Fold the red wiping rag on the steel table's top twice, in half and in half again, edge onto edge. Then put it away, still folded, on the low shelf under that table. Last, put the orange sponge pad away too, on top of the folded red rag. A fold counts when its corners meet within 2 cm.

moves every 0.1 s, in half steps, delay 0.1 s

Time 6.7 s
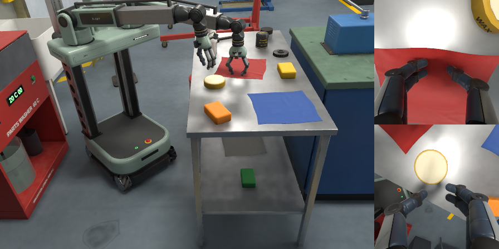C535 R516656600513599502554495416035t500473645i512525646m488525646e485597608 L556684632501600498405501531037t500528646i512475646m488474646e533621646

L431500527503540500500
L432500531500542500500t500501500
L432500534500542500500
L434500537500542500500
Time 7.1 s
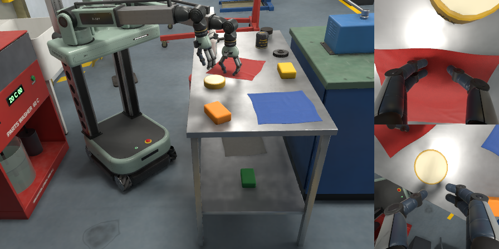C535 R516656600513599502554495416035t500473645i512525646m488525646e485597608 L546684636501600500414501551037t500529646i512475646m488474646e523621650

L439500539500542500500
L444500542500540500500t500500501
L448500544500538500500
L452500543500536500500
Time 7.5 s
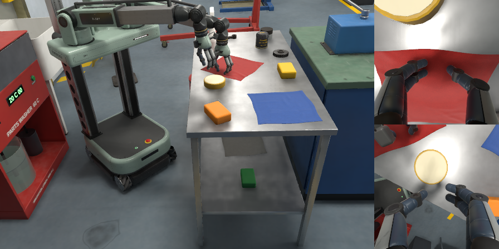C535 R516656600513599502554495416035t500473645i512525646m488525646e485597608 L536684642501600499428501569036t500528646i512475646m488474646e513620657

L457500542500534500500t500501500
L464500538500530500500
L472494535500526500500t500504500i500497500m500498500
L484462527500518500500
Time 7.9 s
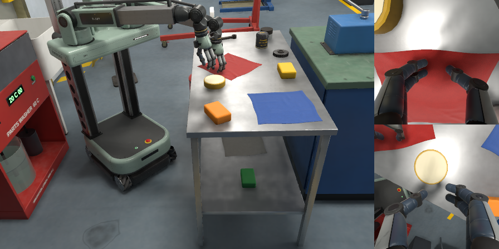C535 R516656600513599502554495416035t500473645i512525646m488525646e485597608 L529684649501600499443501582036t500528646i512474646m488474646e507620663

R500498506 L500428521t500504500m500498500
R506504542 L530414527t500501500i500499500
R514508582 L559422542t500499499
R522514615 L583442555
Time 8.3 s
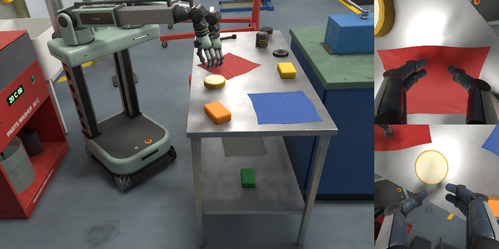C535 R517657603513599502554495416035t500473645i512525646m488525646e486598612 L531675653501600499446501584041t500531646i512472646m488472646e510611666

R524516631498500501500 L594458562t500499500
R526516636 L601468564
R526516636 L602470565
R524516634501500502500 L602472565
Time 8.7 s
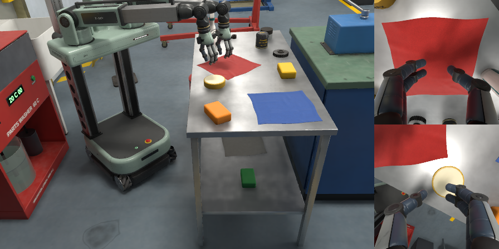C535 R521660626513599501554494416035t500473645i512525646m488525646e489600630 L548667664500600499446501584040t500530646i512472646m488472646e525606674

R524514631 L598474564
R521512618 L589476559
R517510601 L574480550
R511508566 L548486532
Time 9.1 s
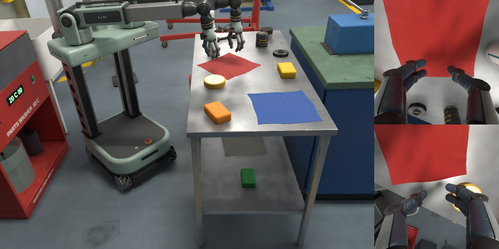C535 R525662643512599502554495416035t500473645i512525646m488525646e493602647 L562664672500600499446501584040t500530646i512472646m488472646e539603681

R505504537 L525492518
hold
hold
hold
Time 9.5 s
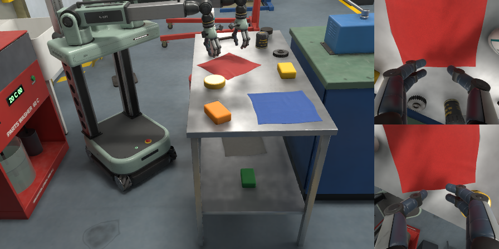C535 R526663650512599502554495416035t500473645i512525646m488525646e494603651 L566663676500600499446501584040t500530646i512472646m488472646e542603683

R499498498
R500502497 L499502498
R503526495503496497500 L497526503502494496500t500495499i500503500m500503500
R509554492503490495500 L495554507504490492500t500498500i500502500m500502500
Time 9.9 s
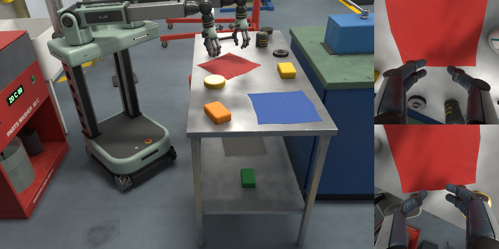C535 R526664650512599502554495416035t500473645i512525646m488525646e494604650 L567664676501600499446501584039t500529645i512472646m488473646e542603683

R512576490504486492500 L493576511504486489500t500495499i500504500m500504500
R514584488505484490500 L495584510505486488500t500500501i500501500m500500501
R509578489504488492500 L494578508504488489500t500501500m500499500
R506566492 L495566504m500499500
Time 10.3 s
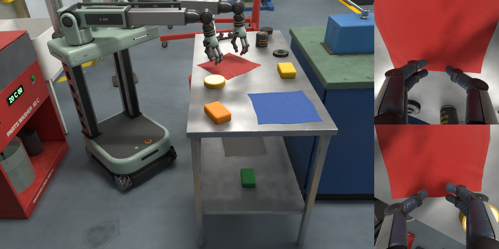C535 R529678648517598506561495421035t500473645i512525646m488525646e494615647 L566678678507600502439503579035t500527645i512475646m488474647e538614683

R502552496 L497550503t500501500
R499538498 L498538501
R500522500 L498522501
L497510500
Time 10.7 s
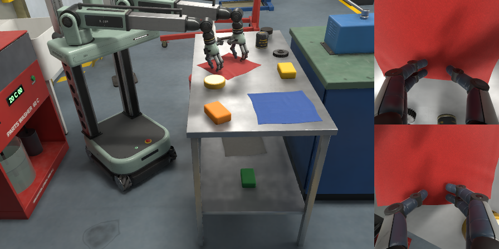C535 R529684648517598506561494421035t500473645i512525646m488525646e494621647 L566684678508600502439503579036t500527645i512475646m488474647e537621683

hold
L499502498
R499502498
Rt500499500
R497502500t500498501
R493502501500500503500 L493502498
R490504501t500503501i500496501m500496501 L489502499t500496500i500504500m500505500
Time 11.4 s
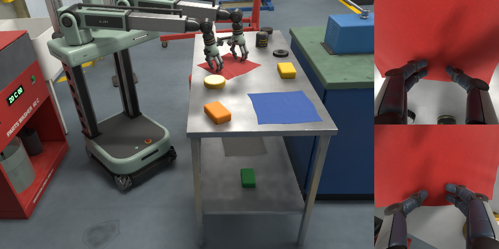C535 R529684648517598506561494421034t500474645i512525646m488525646e494622647 L566684678508600503439503579035t500527645i512475646m488474647e537621683

R489504499497500503500t500504500 L489504499
R492504499t500504500i500495500m500495500 Lt500496500i500504500m500505500
Rt500504501i500494500m500494500 L495504497497500500500t500496500i500504500m500505500
R497506500497500500500t500504501i500494500m500494500 Li500504500m500505500
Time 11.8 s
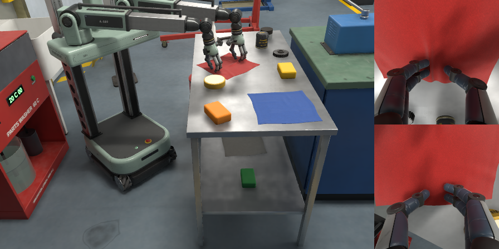C535 R528684649516599505561494421024t500479645i512520647m488520647e493621648 L564684678508600502439504579024t500522645i512479646m488480647e535621684

R499506498496500501500t500504500i500495500m500495500 L497504497t500497501i500504501m500505500
Rt500505500i500494500m500494500 L499506498497500500500t500497501i500504501m500505500
R499508496494500500500t500506500i500494500m500494500 Lt500497501i500504500m500505500
R500508497494500500500i500494500m500494500 L500508497496500501500t500496500i500505500m500505500
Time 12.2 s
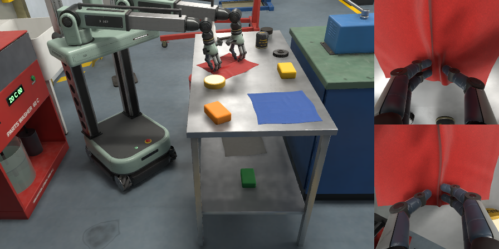C535 R527684649516599503561493421012t500484645i512513647m488513647e493621649 L564684679508600501439504579017t500519646i512484647m488486647e535621684

R500510497494500500500t500505500i500494500m500494500 Lt500495500i500506500m500505500
R502510496493500501500t500505500i500494500m500494500 L502510496494500500500t500495500m500505500
Rt500505500i500494500m500494500 Lt500495500i500505500m500505500
Rt500504501i500494500m500495500 Lt500496500i500505500m500505500
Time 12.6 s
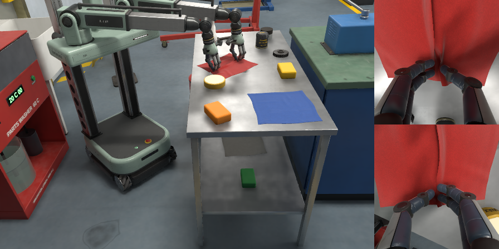C535 R528684648516599500561490422000t500490645i512506647m488506647e493622650 L564684678508600499439506579006t500514645i512490647m488492647e535621685

Rt500504500i500494499m500495500 Lt500496501i500505500m500505500
Rt500504500i500494499m500495500 L502508499t500496501i500505500m500505500
R500508497t500505500m500495500 Lt500496501i500505500m500506500
Rt500503500m500499500 L502506499t500495500i500505500
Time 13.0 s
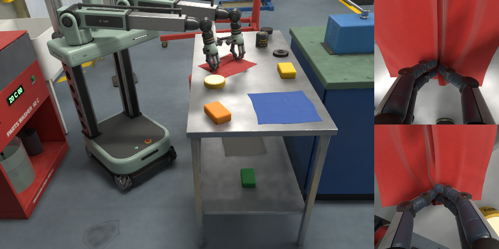C535 R528684648516599500561490422000t500492646i512503647m488504647e493621650 L564684678508600499439506579000t500510646i512495647m488497647e535621685

R500502500t500505498i500496498m500496498 L503500497t500495500i500505500
R500494500t500509496i500492497m500493497 L502492496t500494500m500503499
R502482499t500511495i500490496m500490496 L500482497t500497499i500502499m500504498
R502470499t500511495i500491496 L499470498t500493496i500506497m500507497
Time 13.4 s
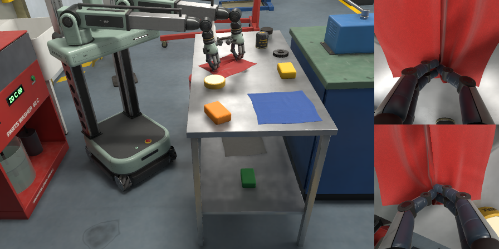C535 R528684648515599500561490422000t500494645i512499646m488502647e493621650 L564684678508600499439506579000t500508647i512497647m488497648e535620685

R500458500t500507496i500494497m500493497 L497458497t500489495i500509496m500510496
R500454500t500504498i500497498m500497499 L496456498t500489495m500510496
R500464500t500503499i500497499m500498499 L497464497i500508497
Rt500505498i500496498m500497498
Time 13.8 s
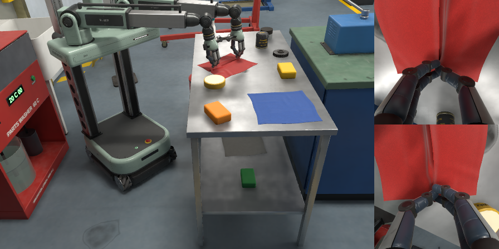C535 R528677649516599500561490422000t500495645i512500646m488501646e493615650 L564677678509600498439506579000t500506645i512499646m488501647e535615685

Ri500495498m500496498 Lm500507496
R500496500t500499500i500504500m500503500 Lt500501500i500497500m500495500
hold
Rt500501500i500503500m500502500 Lt500499500m500497500
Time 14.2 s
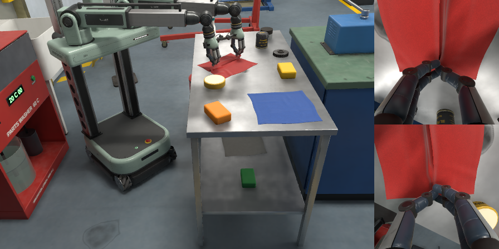C535 R528676649516599500561490422000t500495645i512502646m488503646e494615651 L564677678508600498439506579000t500506645i512497647m488497646e535614685

Ri500500499m500499500 Lt500497499i500501499m500500499
Rt500501500m500499500
Rm500499500 Lt500498499
Ri500501500
Rt500499500m500500499
hold
hold
Rt500500499i500499500m500499500
hold
hold
Ri500501500
Ri500501500
hold
hold
hold
Rm500501500
hold
hold
hold
hold
hold
hold
Ri500501500
Rt500499500
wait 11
Ri500502501
hold
hold
hold
Ri500501500
hold
hold
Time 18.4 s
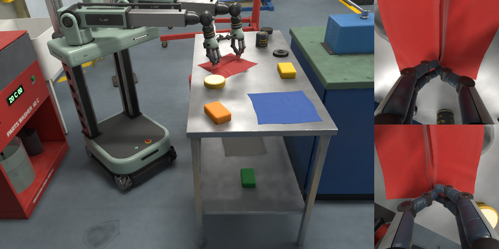C535 R528677649516599500561490422000t500495644i512503646m488503646e494615651 L564677678508600498439506579000t500505645i512497646m488497646e535614685

hold
hold
hold
hold
Ri500499500
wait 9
R497498500 L497500500502500499500
R496498501501500502500t500495501i500504501m500505501 L497500503503500495500t500503500i500497500m500497500
R494498502t500487501i500513501m500513501 L497500503505500493500t500511501i500489501m500489501
R494498502504500502500t500482501i500514500m500517501 L497500503506498492500t500515501i500484501m500484501
R494498502i500515501m500515501 L496502501506498492500t500514500i500485500m500485500
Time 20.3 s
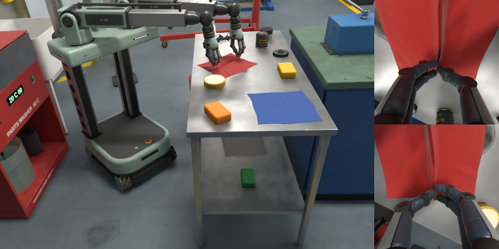C535 R528677649515599501561492422017t500481645i512514646m488515647e493615651 L564677678512599501438507579013t500516646i512486647m488486647e533615685

R494498502504500502500i500510500m500509500 L496502501505500490500t500508500
R494498502t500498501 L494502502505500490500
R494498502503500503500i500502500 L496502501505500490500m500498500
Rt500501500 L496512501
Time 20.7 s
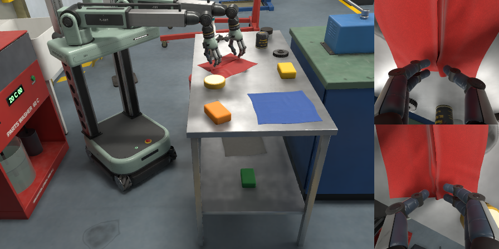C535 R527677650514599503562494421028t500477646i512521646m488521647e493615650 L563678679517599504439507579025t500522646i512479646m488479646e529615684

L497522500
Rt500501500 L498528501
L500528500
L500526500
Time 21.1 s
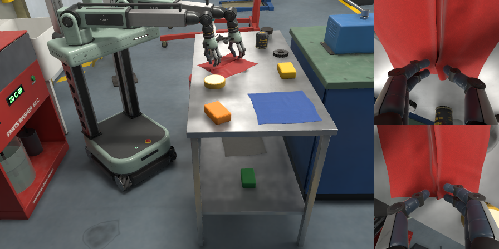C535 R527677650513599503562494421027t500478645i512521647m488521647e494615650 L563682679518598504439507579025t500522646i512479646m488479646e529619683

L499522498
L499514498
hold
R500500500 L499506498t500501500
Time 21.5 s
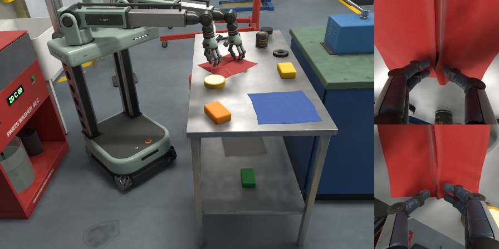C535 R527677650513599503562494421027t500478646i512521647m488521647e494615650 L563684679518598505439507579025t500521645i512479646m488479646e529621683

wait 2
Lt500502501
L499504498
hold
L497504500500500500500t500506501i500497500m500497500
L496504501
L495504504503500500500t500510501i500495500m500495500
L494502505t500511502
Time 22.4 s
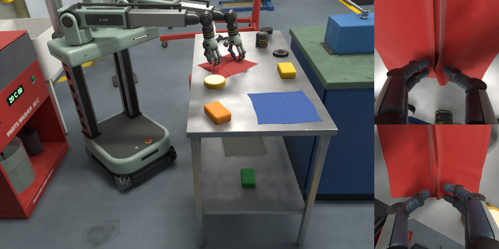C535 R527677650513599503562494421027t500478646i512521647m488521647e494615650 L563684679518598505439507579029t500522644i512476646m488476646e529621683

L492502506t500514502i500495500m500495500
L492502506t500513502
L492504506t500515501i500495500m500495500
R499498498 L494504508501498502500t500513501
